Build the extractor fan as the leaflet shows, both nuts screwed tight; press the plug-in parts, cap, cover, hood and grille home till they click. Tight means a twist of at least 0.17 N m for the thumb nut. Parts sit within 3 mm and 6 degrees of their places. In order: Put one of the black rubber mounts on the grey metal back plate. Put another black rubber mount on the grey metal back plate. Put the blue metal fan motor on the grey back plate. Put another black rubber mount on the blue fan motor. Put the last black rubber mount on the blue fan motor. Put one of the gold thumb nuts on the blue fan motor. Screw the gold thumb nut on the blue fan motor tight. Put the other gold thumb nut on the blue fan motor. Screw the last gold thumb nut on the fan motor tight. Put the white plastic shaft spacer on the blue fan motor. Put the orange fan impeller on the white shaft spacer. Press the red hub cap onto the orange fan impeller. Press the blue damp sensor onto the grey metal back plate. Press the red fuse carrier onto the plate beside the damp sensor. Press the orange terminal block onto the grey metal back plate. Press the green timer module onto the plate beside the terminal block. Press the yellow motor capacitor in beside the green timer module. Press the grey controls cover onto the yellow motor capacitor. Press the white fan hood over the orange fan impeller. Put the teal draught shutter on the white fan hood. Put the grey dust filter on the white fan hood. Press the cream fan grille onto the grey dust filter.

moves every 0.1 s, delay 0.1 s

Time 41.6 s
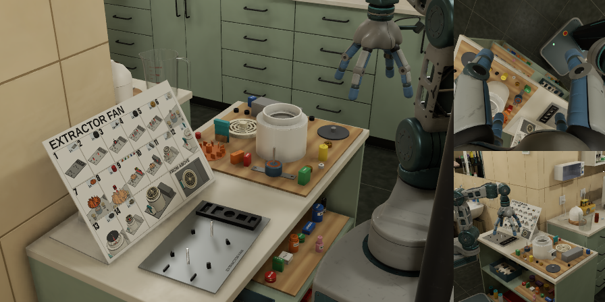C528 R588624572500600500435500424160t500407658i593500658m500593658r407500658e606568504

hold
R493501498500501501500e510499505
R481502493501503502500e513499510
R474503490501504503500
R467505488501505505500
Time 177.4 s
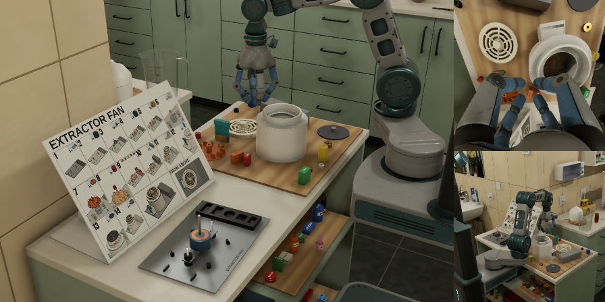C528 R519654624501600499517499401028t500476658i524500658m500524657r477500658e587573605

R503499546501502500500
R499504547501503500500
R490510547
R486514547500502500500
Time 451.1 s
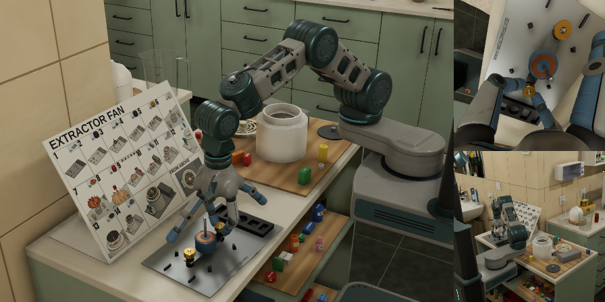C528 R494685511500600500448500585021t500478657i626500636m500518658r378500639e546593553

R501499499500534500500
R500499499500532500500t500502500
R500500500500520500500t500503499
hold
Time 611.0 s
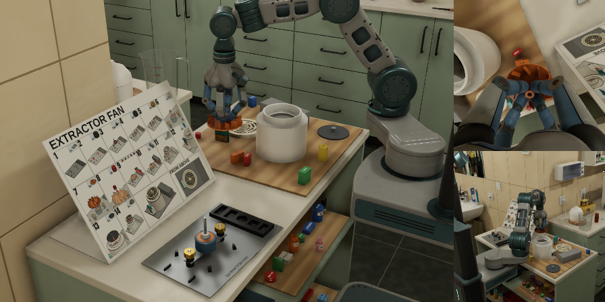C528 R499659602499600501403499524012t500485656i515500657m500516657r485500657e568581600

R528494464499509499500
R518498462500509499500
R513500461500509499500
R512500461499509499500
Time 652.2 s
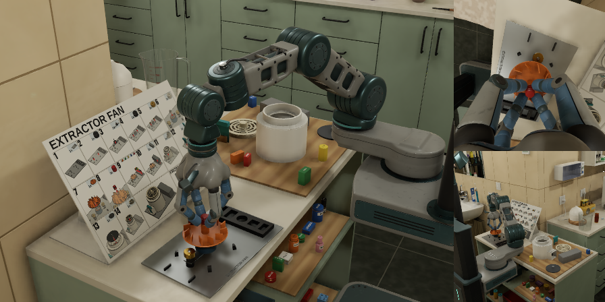C528 R487671499500600500453500588021t500480656i521500656m500520656r481500657e541595546

hold
hold
R500497500t500499500
R500494500
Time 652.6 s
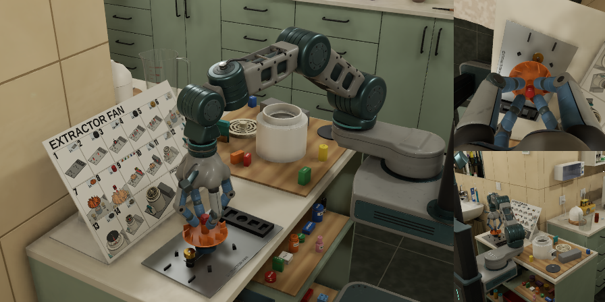C528 R487671499500600500453500588029t500476657i524500657m500524657r476500657e541595546

R500493500
R501492500
R501486500
R500480500
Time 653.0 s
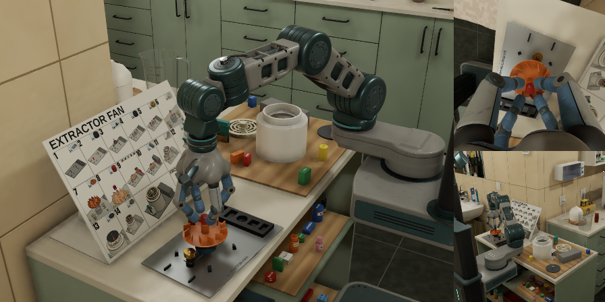C528 R487668499500600500453500588030t500475657i524500657m500524657r476500657e541594546

R500485500
hold
hold
hold
R507497514500499500500t500497500i503500500m500503500r497500500
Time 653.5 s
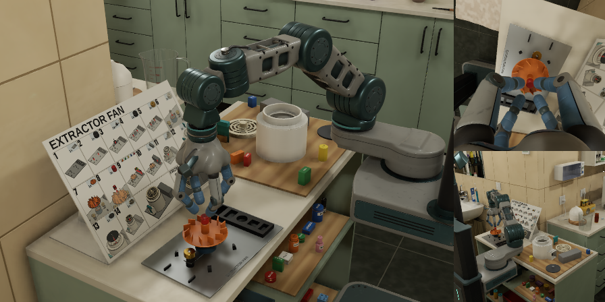C528 R487663499500600500453500588030t500475657i524500657m500524657r476500657e541593546

R514495527500498500500
R517493534500498501500
R517494533500498500500
R518496537500497499500
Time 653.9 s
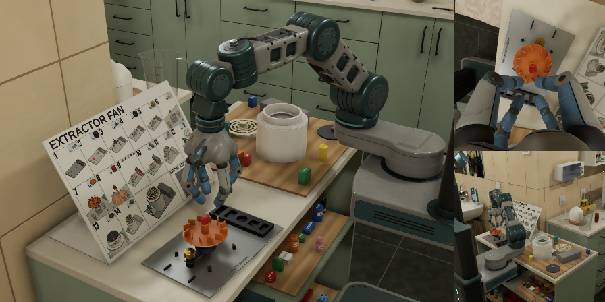C528 R492661508499600500451500587035t500473657i527500657m500527657r473500657e547588554

R519498545
R520498548500498500500
R521498547500498500500
R521497547501497499500
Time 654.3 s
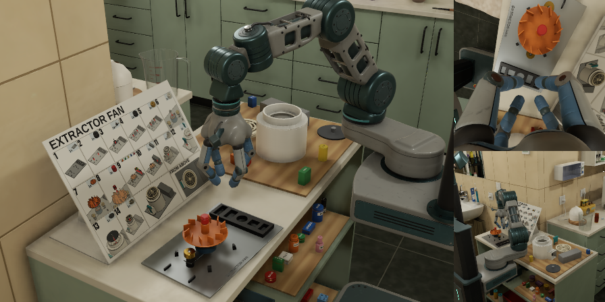C528 R500660526499600499448500585036t500473657i527500657m500527657r473500657e558581568

R520498547e527492527
R519498546500498499500
R519498547500498500500
R519498547500498500500
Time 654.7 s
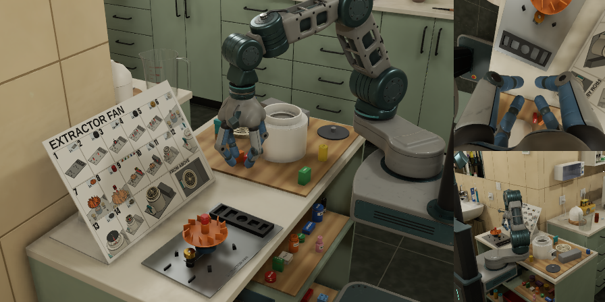C528 R508659546499600500445500583036t500473657i527500657m500527657r473500657e570577580

R518499547500498499500
R507498547501498499500
R494498546501497499500
R486499545
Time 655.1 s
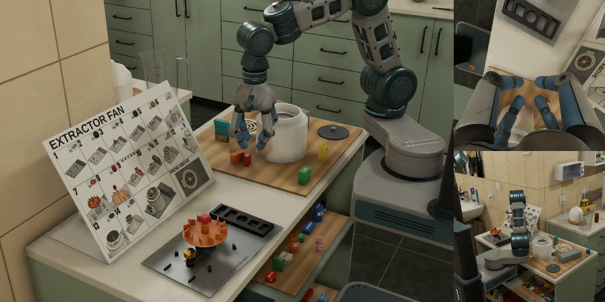C528 R515658567499600500442500581036t500473657i527500657m500527657r473500657e581574590

R485499545500498500500
R485498545500498500500
R486498545501498500500
R485499546501498500500
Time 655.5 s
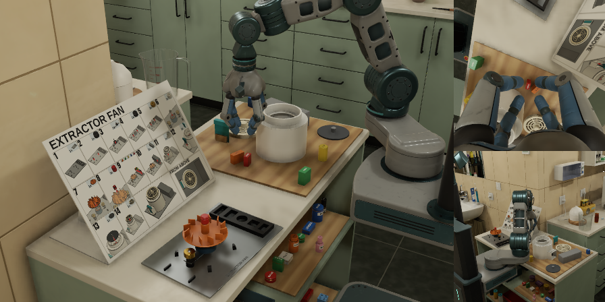C528 R509658586500600499439501579036t500473657i527500657m500527657r473500657e578575595

R487499546500498500500
R492501549500498500500e494509516
R498503551501498501500
R501504552
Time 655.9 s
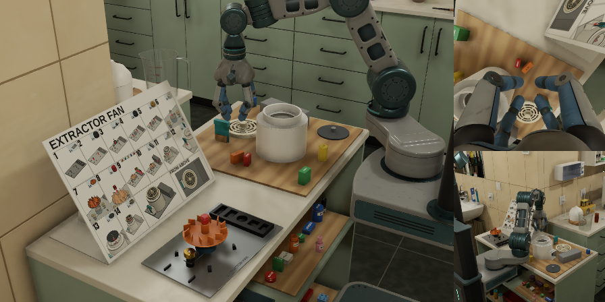C528 R504658607500600499436501577036t500473657i527500657m500527657r473500657e574578602

R501503552501499500500
R501504553
R502504553500499500500
R501503554500498501500
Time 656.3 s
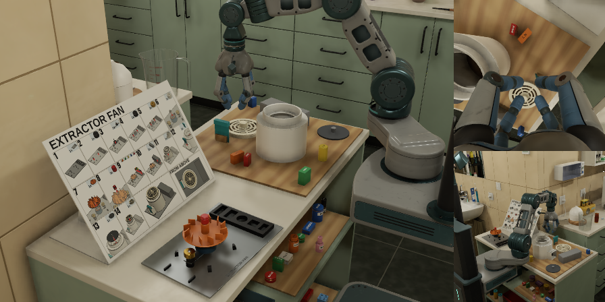C528 R504659629500600500435500576036t500473657i527500657m500527657r473500657e572581610

R501503554e493515524
R501504553501499500500
R503504552501499500500
R506506548501499500500
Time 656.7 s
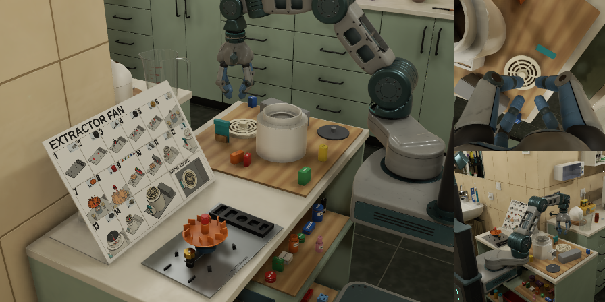C528 R505661653500600499433501574036t500473657i527500657m500527657r473500657e568587620

R512508543501499500500
R515509540501499501500
R515509539501499501500
R516509540501499500500
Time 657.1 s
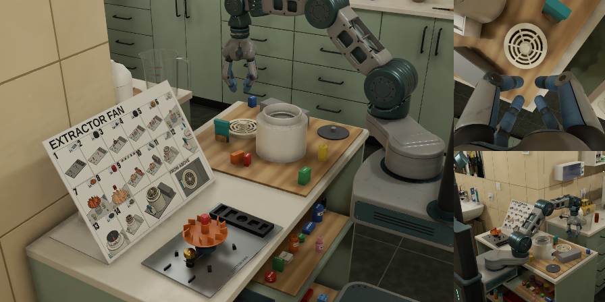C528 R509664672500600499432500573036t500473657i527500657m500527657r473500657e567593629

R515509540e501519522
R515509540500499500500
R516509539
R510510527
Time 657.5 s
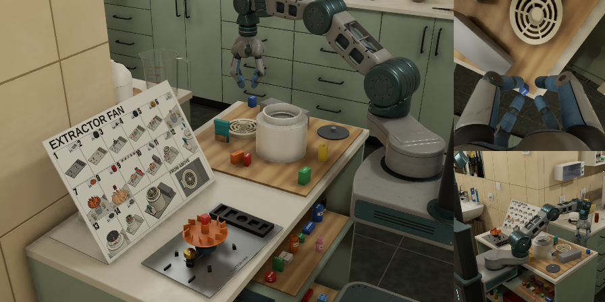C528 R516667689500600499431500572036t500473657i527500657m500527657r473500657e567601639

R505509514
R503509508
R502509507
R501506504
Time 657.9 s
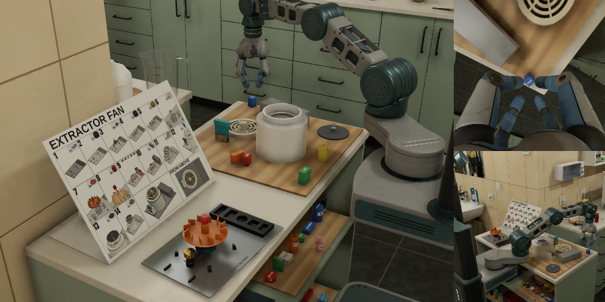C528 R520672698500600499430500572036t500473657i527500657m500527657r473500657e567606644

hold
hold
hold
hold
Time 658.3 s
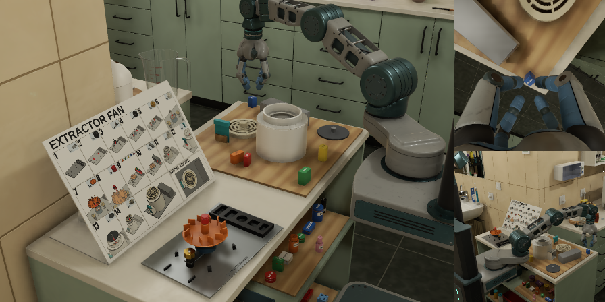C528 R520673699500600500430500572036t500473657i527500657m500527657r473500657e567607644

R500506500
R499513500
R499517500500501500500
R499516499500502500500
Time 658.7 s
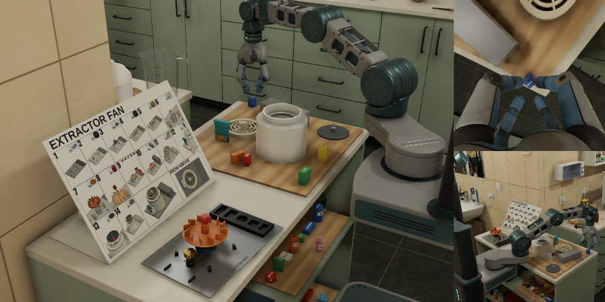C528 R520677699500600500431500572036t500473657i527500657m500527657r473500657e567608644

R500510500
hold
R500500500
hold
hold
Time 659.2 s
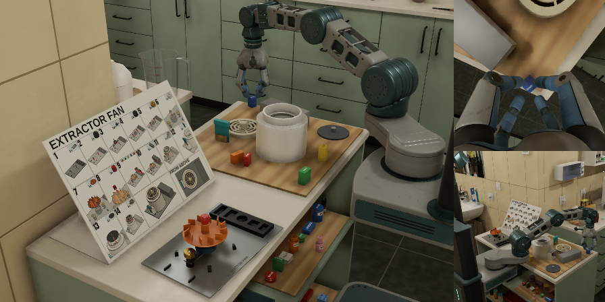C528 R520680699500600500432500573036t500473657i527500657m500527657r473500657e567609645

hold
R500501500
R500503500
R500505500
R500506500
R500506500
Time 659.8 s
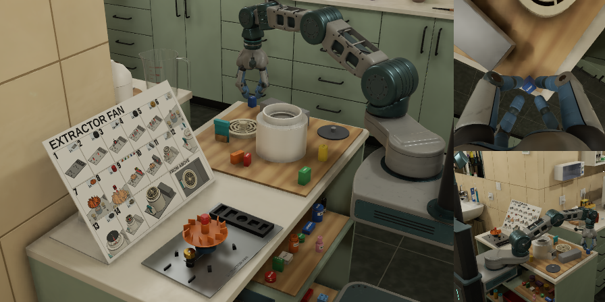C528 R519682699500600500432500573036t500473657i527500657m500527657r473500657e567609645

R500505500
R500505500
R500505500
R500505500
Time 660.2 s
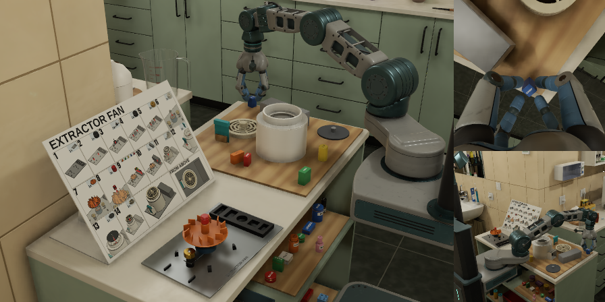C528 R519684699500600500432500573036t500473657i527500657m500527657r473500657e566610645

R500504499
R500504499
R500504500
R500504500
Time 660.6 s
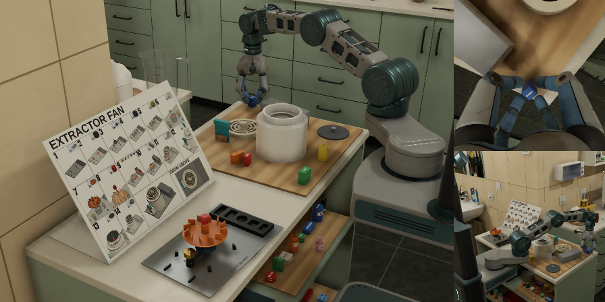C528 R520686699500600500432500573036t500473657i527500657m500527657r473500657e566610645

hold
hold
hold
Rt500505500i495500500m500495500r504500500
hold
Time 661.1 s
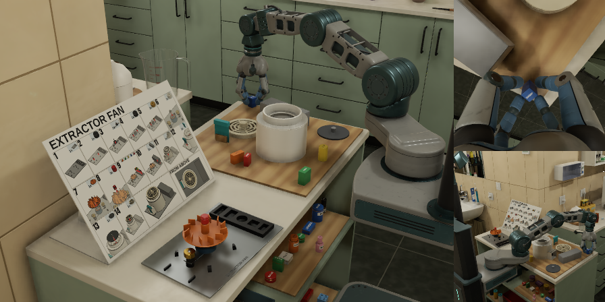C528 R520687699500600500432500573036t500473657i527500657m500527657r473500657e566610645

Rt500505500m500495500
Rt500505500i495500500m500495500r504500500
Rt500505500i495500500m500495500r504500500
Rt500505500i495500500m500495500r504500500
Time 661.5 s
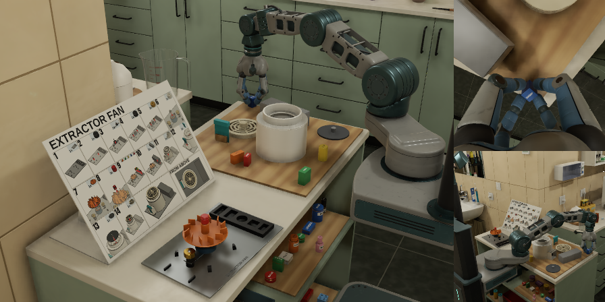C528 R520687699500600500432500573022t500480657i521500657m500521658r478500657e566610645

Rt500505500i495500500m500495500r504500500
Rt500501500i499500500m500498499r500500501
Rt500506497i491500496m500489495r509500496
Rt500512493i482500490m500481489r518500490
Rt500516491i476500486m500475485r524500486
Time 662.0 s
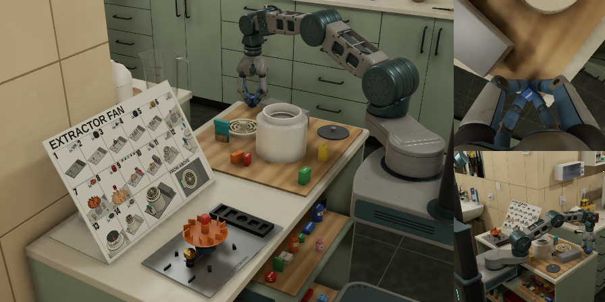C528 R520687699500600500432500573018t500482658i518500658m500519658r481500657e566610645

Rr522500487
Ri478500487
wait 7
R500496500
R500493500
R499491500
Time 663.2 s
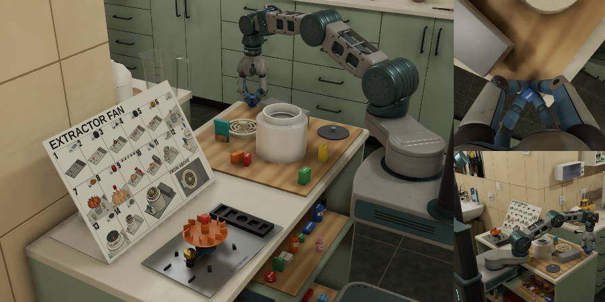C528 R520687699500600500432500573016t500483657i517500657m500518657r482500657e566610645

R500490500
R500482499
R500473498e501494497
R499469498
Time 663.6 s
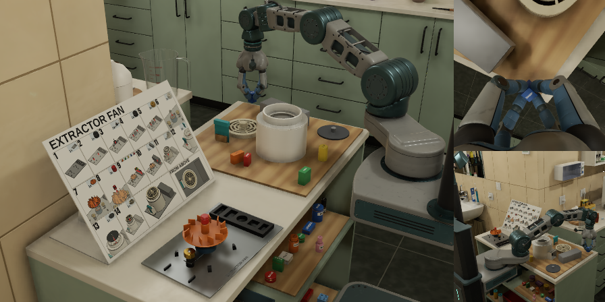C528 R519681698500600500432500573016t500483657i517500657m500518657r482500657e567608644

R499470495
R493476481500499500500
R487484465
R483487457500499499500
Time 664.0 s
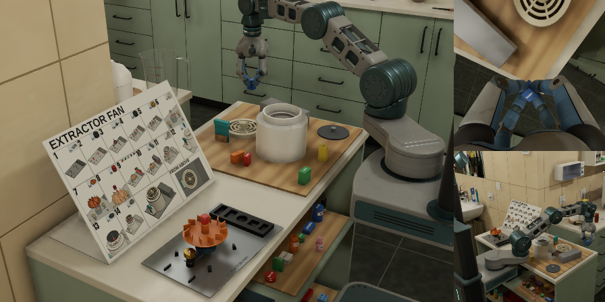C528 R518669695499600500431500573016t500483657i517500657m500518657r482500657e567603641

R483486457500499499500e501482477
R483487457500498500500
R484487457
R483488457499499500500
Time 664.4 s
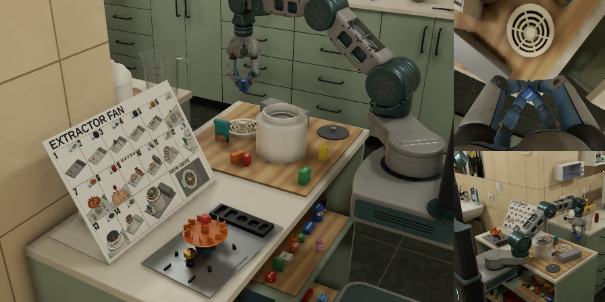C528 R511663676500600501430499571016t500483657i517500657m500518657r482500657e567594631

R483488456499498500500
R490491452
R496495448
R499497447500498500500e511488477
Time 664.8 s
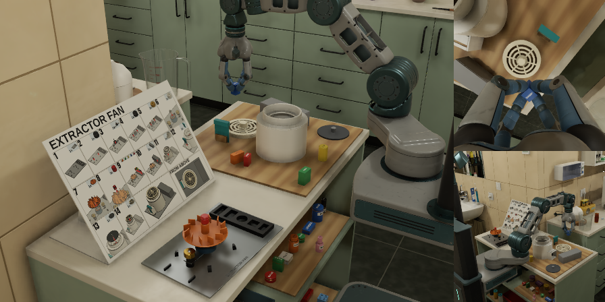C528 R504659657500600501429499570016t500483657i517500657m500518657r482500657e568588622

R499497447
R500497446499499499500
R499497446499499499500
R499498447499498500500
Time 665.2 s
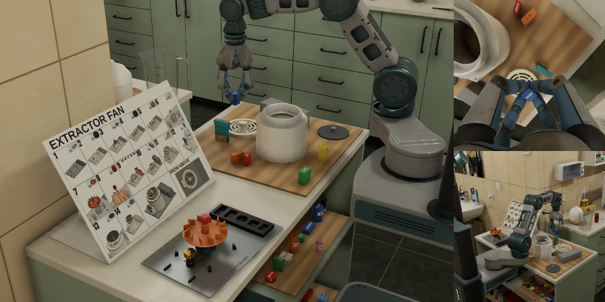C528 R504658634500600501427499569016t500483657i517500657m500518657r482500657e572582611

R500497447499498500500
R500497447
R500498447499499500500
R505501448499498500500
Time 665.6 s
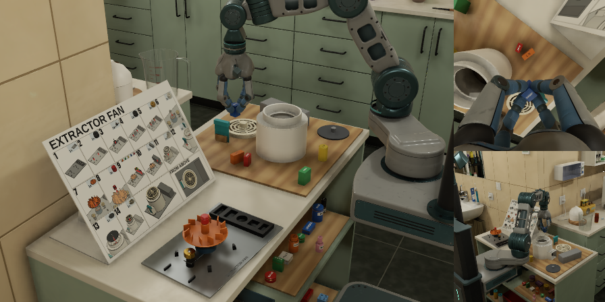C528 R504656611500600501426499567016t500483657i517500657m500518657r482500657e575578602

R511504449500498500500
R513506450500498500500
R514506450499498499500
R513506450499498499500
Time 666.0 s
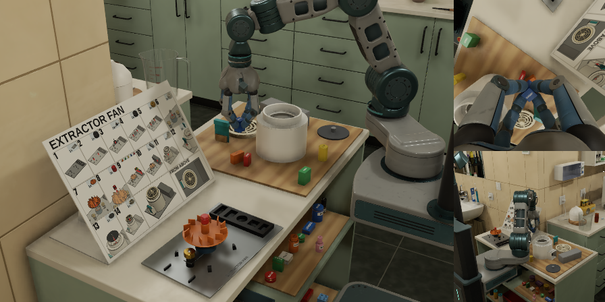C528 R508658588499600501424499565016t500483657i517500657m500518657r482500656e578575595

R513506450499498500500e503501486
R513505449500498500500
R513505451500498500500
R507509456499498500500
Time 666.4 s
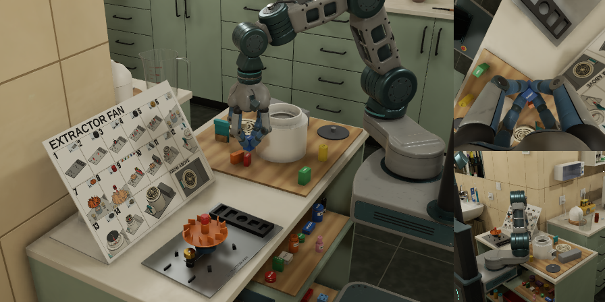C528 R513661567500600501422499563016t500483657i517500657m500518657r482500656e579575589

R502514462499498500500
R500516465499498499500
R500515464500498500500
R500515465500498500500
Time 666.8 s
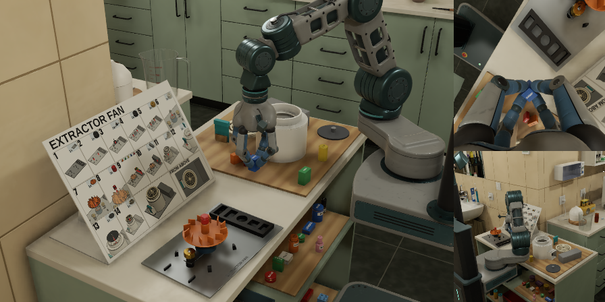C528 R515666549500600500421500561016t500483657i517500657m500518657r482500656e574576582

R500515465499498500500
R498515465499498500500
R499514468e489511481
R499513479500499501500
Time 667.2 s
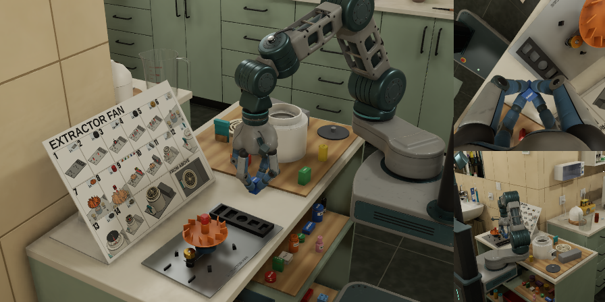C528 R515672534500600500419500558016t500483657i517500657m500518657r482500656e568579573

R500510492
R500509497
R500508497
R500505498
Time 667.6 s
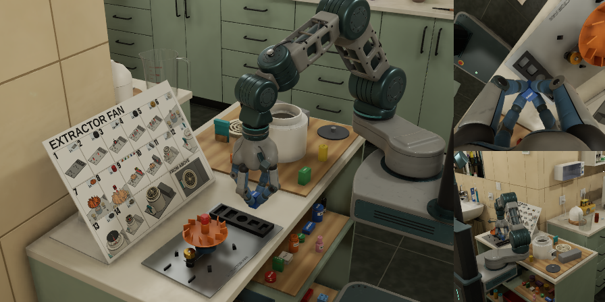C528 R515677528500600501418499558016t500483657i517500657m500518657r482500656e566582569

hold
hold
hold
R500502497
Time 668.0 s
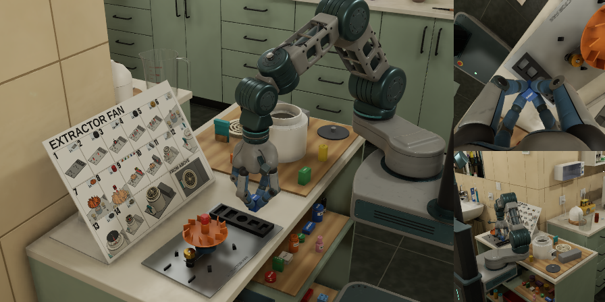C528 R515679527500600500418499558016t500483657i517500657m500518657r482500656e565583569

R500505495
R499506494
R499505494
R499505494i477501486r521501488
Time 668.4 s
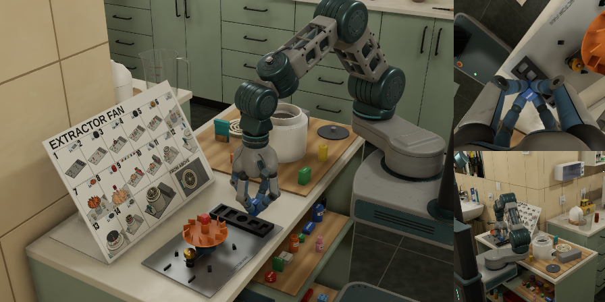C528 R514681525500600500418499558016t500483657i517500657m500518657r482500656e564584567

R500505494
R499505494
R499505494
R500505496
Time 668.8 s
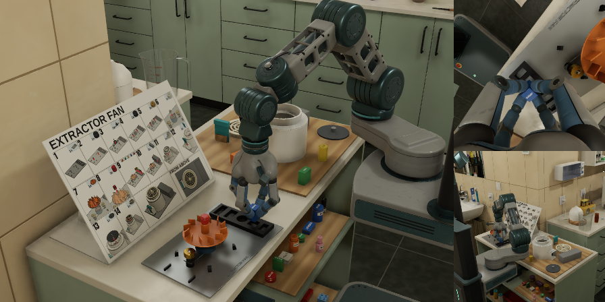C528 R514683523500600500418499558016t500483657i517500657m500518657r482500656e563585565

R500504499
hold
hold
hold
hold
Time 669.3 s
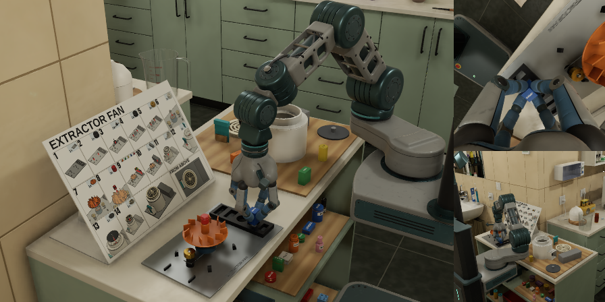C528 R514684522500600500418499558016t500483657i517500657m500518657r482500656e562586564

hold
R501500500
R501501500
hold
R500501500
R500501500
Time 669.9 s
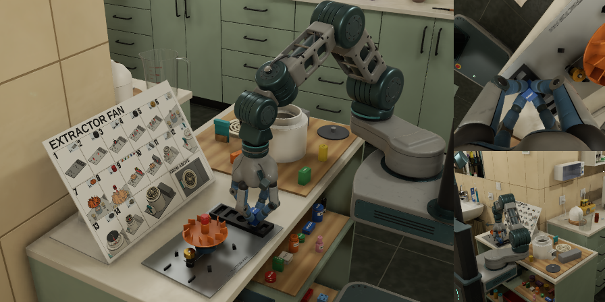C528 R514685522500600500418499558016t500483657i517500657m500518657r482500656e562586564

R500502500
hold
R500501500
R500501500
